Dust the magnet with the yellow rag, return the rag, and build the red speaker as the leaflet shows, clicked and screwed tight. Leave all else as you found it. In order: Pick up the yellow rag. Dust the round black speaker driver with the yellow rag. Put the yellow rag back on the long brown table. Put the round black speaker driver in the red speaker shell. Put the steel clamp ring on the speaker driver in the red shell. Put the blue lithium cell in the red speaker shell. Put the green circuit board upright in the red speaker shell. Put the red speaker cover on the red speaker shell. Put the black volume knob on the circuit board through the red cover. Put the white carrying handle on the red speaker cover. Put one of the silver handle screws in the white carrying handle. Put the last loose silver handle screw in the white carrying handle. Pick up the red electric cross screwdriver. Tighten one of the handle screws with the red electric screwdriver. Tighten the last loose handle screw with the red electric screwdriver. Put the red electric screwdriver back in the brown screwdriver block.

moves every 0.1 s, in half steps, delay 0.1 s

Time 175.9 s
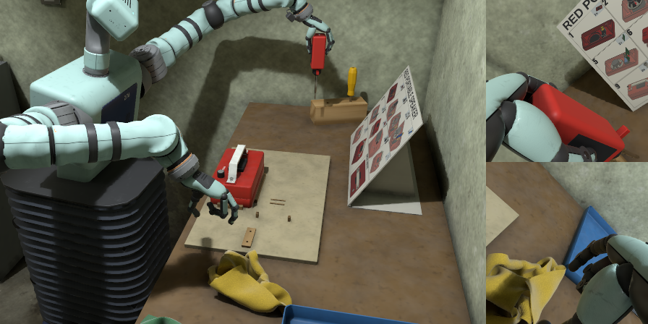C530 R485644451500600500594500467041t513502598i513576599m506536562e393591434 L561614630501600500400501506037t513487604i520438605m506438605e476592667

L436488408498520502500
L434488408498520502500
L434490408500520502500
L436490408500520502500
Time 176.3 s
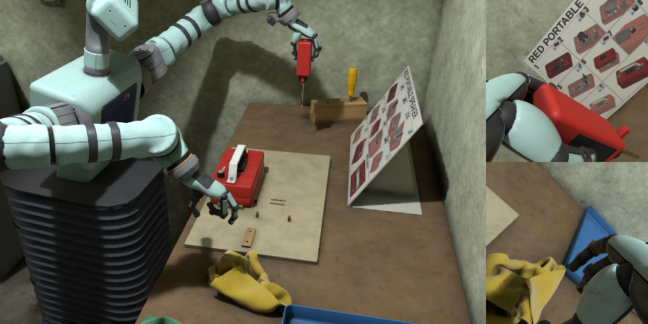C530 R485643451500600500594500467041t513502598i513576599m506536562e393591434 L547612609501600500402501521037t513487604i520438605m506438605e474590667

L436492406498520502500
L439494405498520502500
L439492405500520502500e525482460
L438492407500520502500e524478456
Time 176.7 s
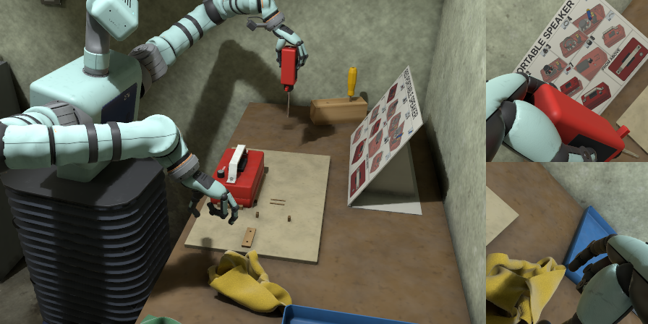C530 R485644451500600500594500467041t513502598i513576599m506536562e393591434 L534611589501600500406501535037t513487604i520438605m506438605e478587662

L438492407498520502500
L439492405498518502500
L441494405500518500500
L440494407500518500500
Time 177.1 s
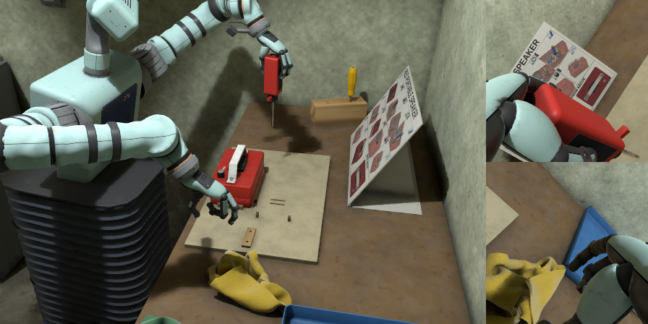C530 R485644451500600500594500467041t513502598i513576599m506536562e393591434 L521610568500600500412500548037t513487604i520438605m506438605e483583652

L440492407498518502500
L440492409498518502500
L440492409498518500500
L440492409498518500500
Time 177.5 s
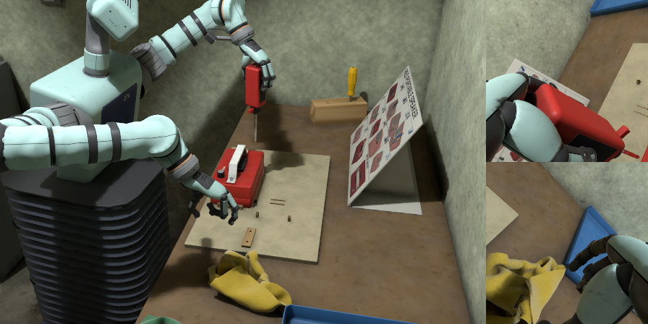C530 R485644451500600500594500467041t513502598i513576599m506536562e393591434 L508610547500600500420500560037t513487604i520438605m506438605e488578637

L441494412498516500500
L442496418498514500500
R498496502 L446498427498512500500
L463516451
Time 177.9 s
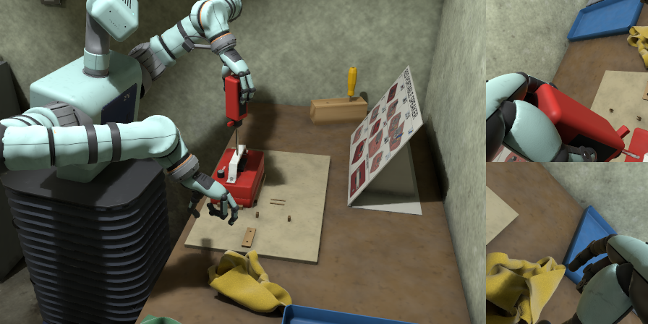C530 R485644451500600500594500467041t513502598i513576599m506536562e393591434 L496610527500600500427500569037t513487604i520438605m506438605e489574619

L480532477498502500500
L493536494
L500532502
L501518504
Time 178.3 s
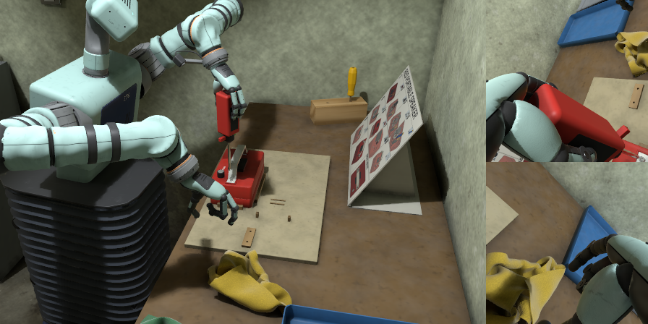C530 R485644451500600500594500467041t513502598i513576599m506536562e393591434 L492617521500600500429501570037t513487604i520438605m506438605e490576612

hold
L497496503
hold
hold
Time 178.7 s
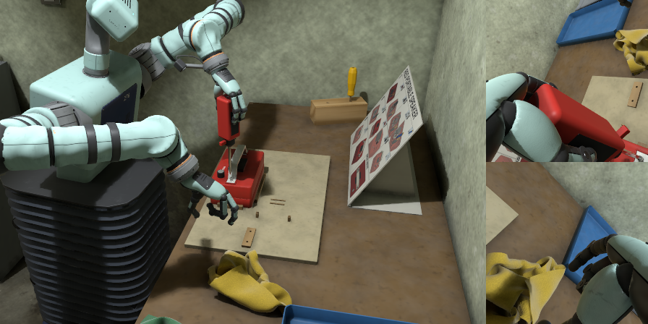C530 R485644451500600500594500467041t513502598i513576599m506536562e393591434 L492619521501600500429501570037t513487604i520438605m506438605e491577612

Lt502481496
hold
L499496506
hold
L499494504
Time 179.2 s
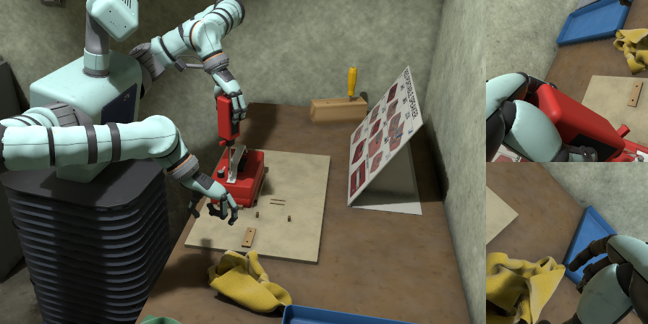C530 R485644451500600500594500467041t513502598i513576599m506536562e393591434 L492619522500600500429501570037t514487604i520438605m506438605e491577612

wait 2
L497496503
L499500504
L501502504
L501502504
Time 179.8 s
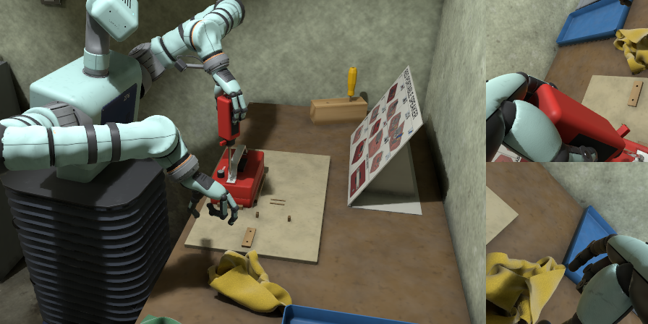C530 R485644451500600500594500467041t513502598i513576599m506536562e393591434 L493620522500600500429501570037t514487604i520438605m506438605e491577613

L499502504
L499504504498502500500
L499504504
L497504503500500500500
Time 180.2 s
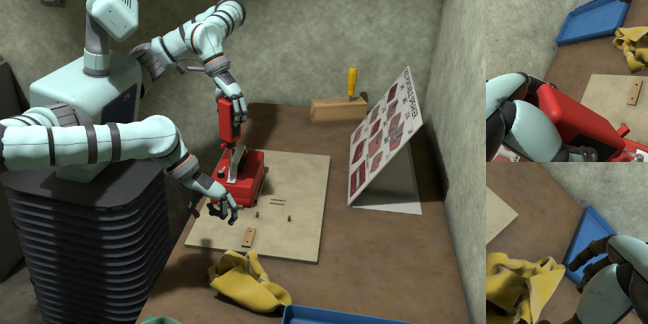C530 R485644451500600500594500467041t513502598i513576599m506536562e393591434 L493621522500600499429501571037t514487604i520438605m506438605e492578613

L497504503
hold
L498494502
L500494502
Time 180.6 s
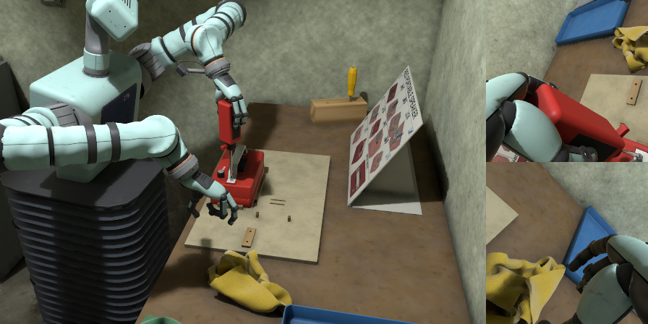C530 R485644451500600500594500467041t513502598i513576599m506536562e393591434 L493622522501600499429501571037t514487604i520438605m506438605e492579613

hold
hold
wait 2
L497498503
L497502503
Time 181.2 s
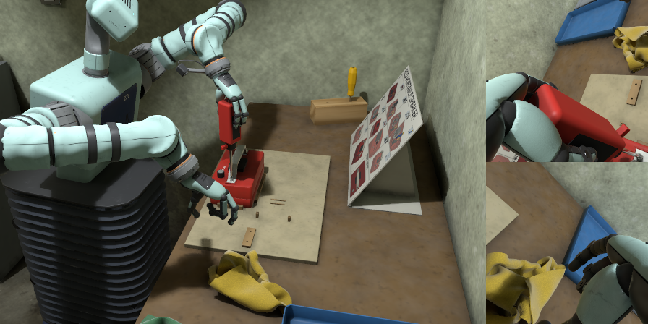C530 R485644451500600500594500467041t513502598i513576599m506536562e393591434 L493622522501600499429501571037t514487604i520438605m506438605e492579613

L497506503
L500506502
L500506502
hold
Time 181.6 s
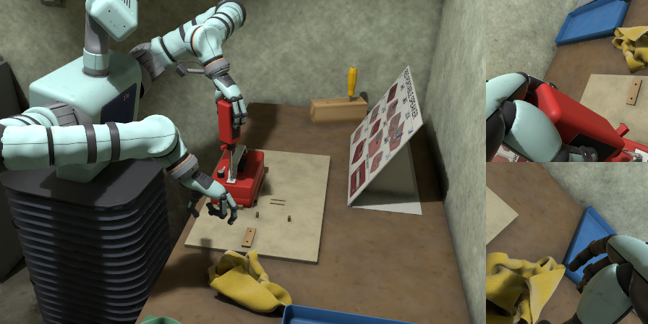C530 R485643451500600500594500467041t513502598i513576599m506536562e393591434 L493622522501600499429501570037t514487604i520438605m506438605e492579613

hold
hold
hold
Lt500480496
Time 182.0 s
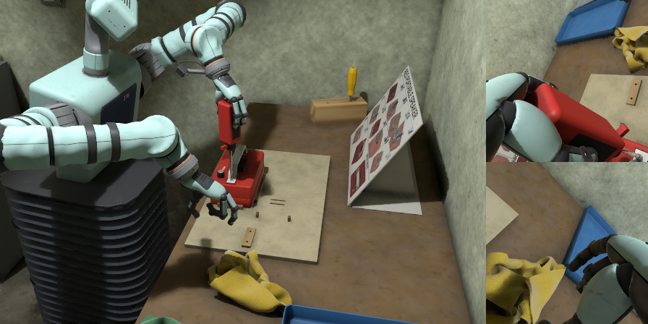C530 R485644451500600500594500467041t513502598i513576599m506536562e393591434 L493623522501600499429501570037t514487604i520438605m506438605e492579613

hold
L499506504
hold
hold
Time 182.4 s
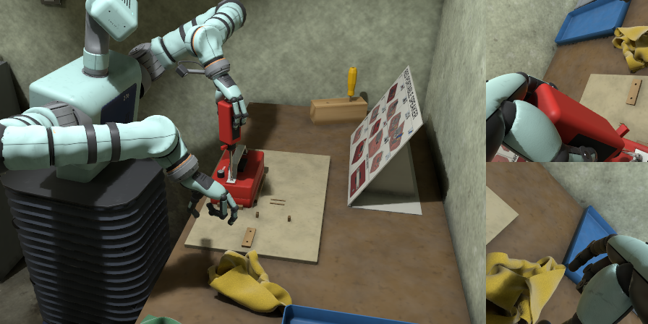C530 R485644451500600500594500467041t513502598i513576599m506536562e393591434 L493623522501600499429501570037t513487604i520438605m506438605e492579613

hold
Lt500479496i499511498
Lt501473493i499513497m499513496
Li498514497
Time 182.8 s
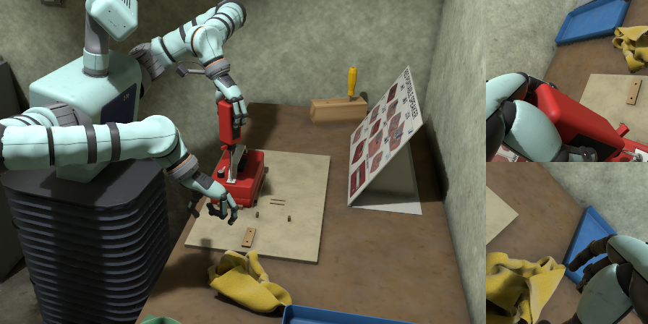C530 R485644451500600500594500467041t513502598i513576599m506536562e393591434 L493623522501600499429501570037t513487604i520438605m506438605e492579613

hold
Lt501473493
L498506502
hold
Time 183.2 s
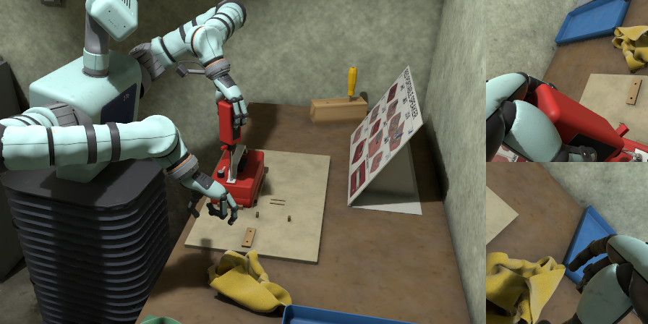C530 R485644451500600500594500467041t513502598i513576599m506536562e393591434 L493623522501600499429501570036t513487604i519438605m505438605e492579613

hold
hold
hold
hold
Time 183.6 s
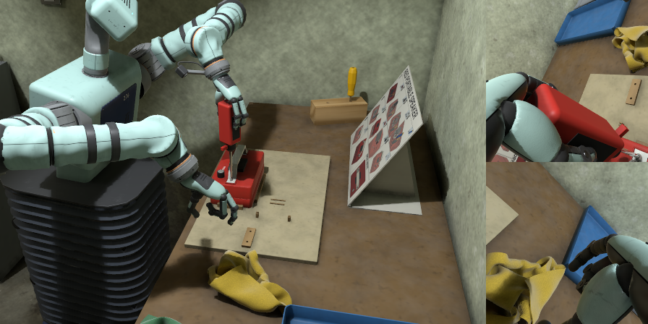C530 R485644451500600500594500467041t513502598i513576599m506536562e393591434 L493623522501600499429501570036t513487604i519438605m505438605e492579613

L499506504
hold
hold
hold
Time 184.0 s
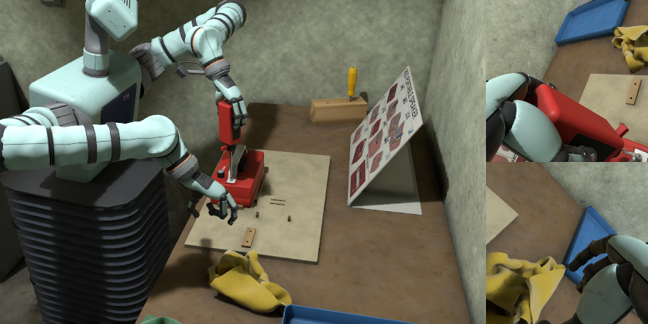C530 R485644451500600500594500467041t513502598i513576599m506536562e393591434 L493623522501600499429501570036t513487604i519438605m505438605e492580613

hold
hold
hold
hold
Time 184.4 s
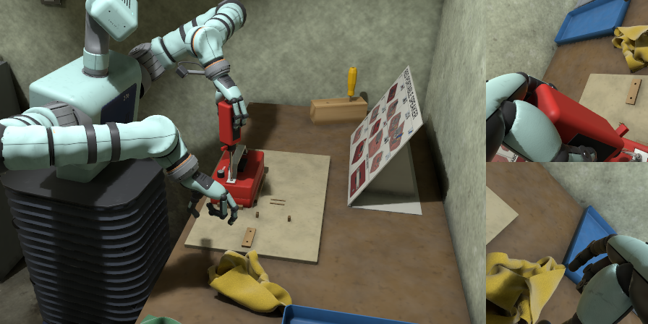C530 R485644451500600500594500467041t513502598i513576599m506536562e393591434 L493623522501600499429501570036t513487604i519438605m505438605e492580613

hold
L500506502
hold
hold
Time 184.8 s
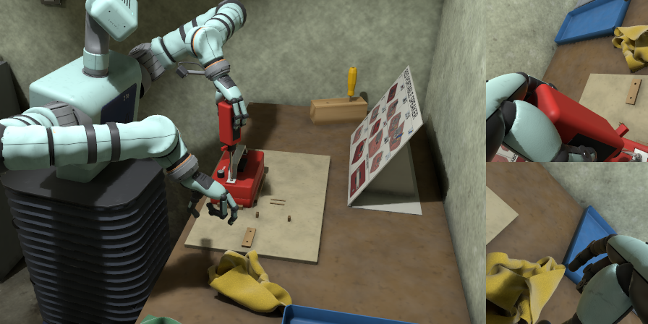C530 R485644451500600500594500467041t513502598i513576599m506536562e393591434 L493623522501600499429501570036t513487604i519438605m505438605e493580613

hold
hold
Lt500473493
hold
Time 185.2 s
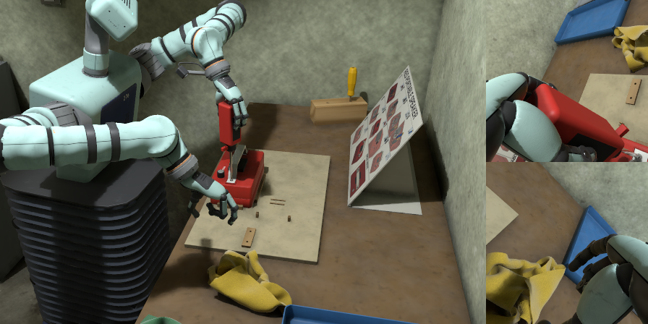C530 R485644451500600500594500467041t513502598i513576599m506536562e393591434 L493624522501600499429501570036t513487604i519438605m505438605e493580613

L497506503
hold
hold
hold
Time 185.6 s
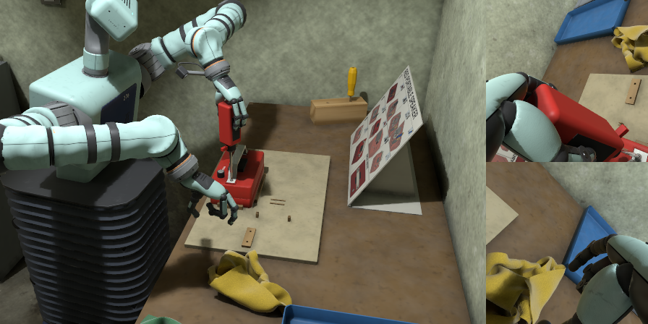C530 R485644451500600500594500467041t513502598i513576599m506536562e393591434 L493624522501600499429501570036t513487604i519438605m505438605e493580613

hold
hold
hold
hold
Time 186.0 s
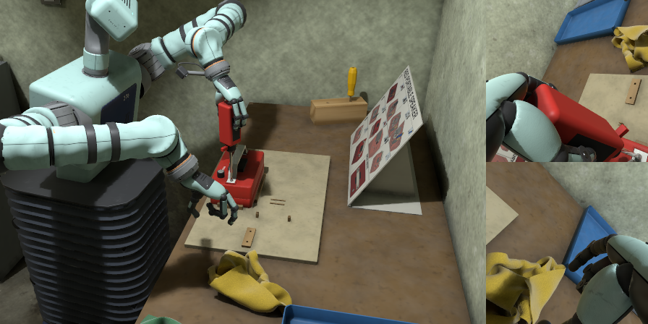C530 R485644451500600500594500467041t513502598i513576599m506536562e393591434 L493624522501600499429501570036t513487604i519438605m505438605e493580613

L500506502
hold
hold
hold
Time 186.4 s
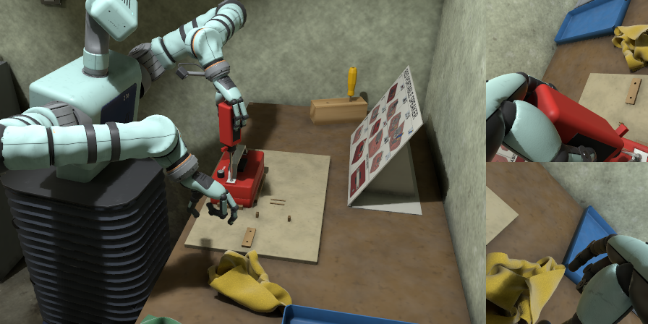C530 R485643451500600500594500467041t513502598i513576599m506536562e393591434 L493624522501600499429501570036t513487604i519438605m505438605e493580613

hold
hold
Lt496473493i500515497
hold
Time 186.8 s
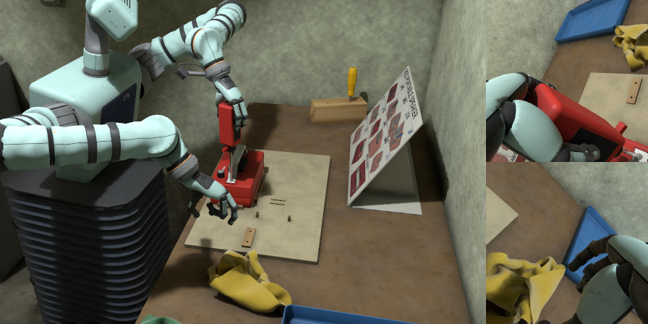C530 R485644451500600500594500467041t513502598i513576599m506536562e393591434 L493624522501600499428501570036t518487604i518437605m504440605e493580613

Lt489473492m501509497
hold
Lt485472492i501516496
hold
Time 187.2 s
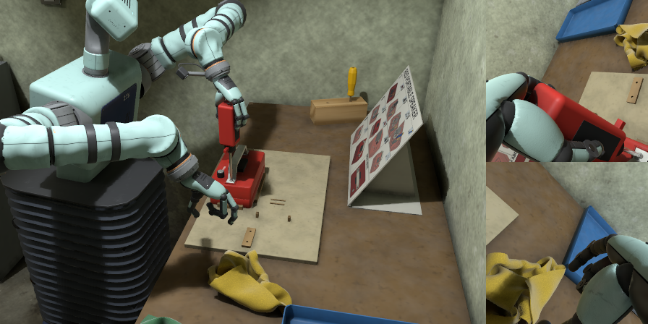C530 R485643451500600500594500467041t513502598i513576599m506536562e393591434 L493624522501600499428501569035t522487604i518437605m504441604e492579612

Lt484472492
L497504503500500500500
L497504503500494500500t483472492
L498502502500490500500
L500500502500488500500
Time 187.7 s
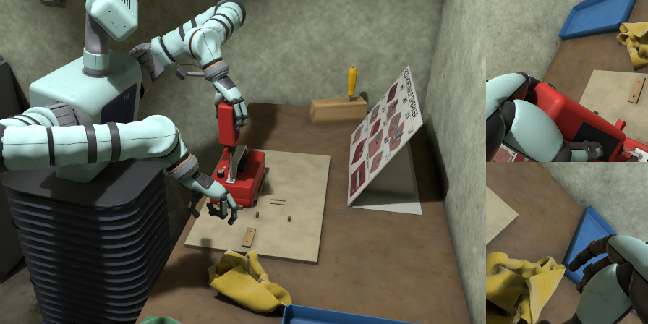C530 R485644451500600500594500467041t513502598i513576599m506536562e393591434 L493624522501600499425501566036t520487604i518437605m505441604e492578612

L499500504500486500500
L499500504500486500500i501515496m501510497
L499500504500486500500
L499500506500484500500
